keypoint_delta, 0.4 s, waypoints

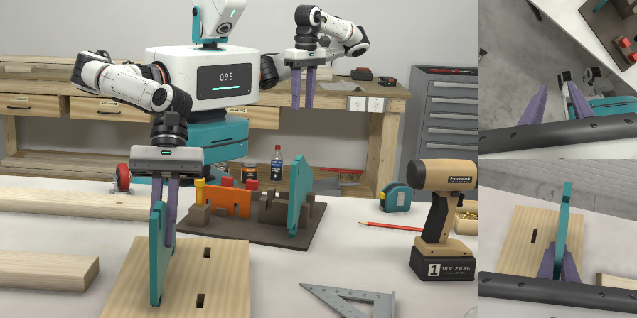R -120 422 936, 0 83 -56, -100 0 1, 12. L 200 324 1718, 0 100 0, -76 0 -65, 46. Base. Camera 553, 1 28 96, 100 -3 0

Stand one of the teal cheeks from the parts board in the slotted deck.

R501510500488500501510500501 L500500500500500501500500501 B500500500
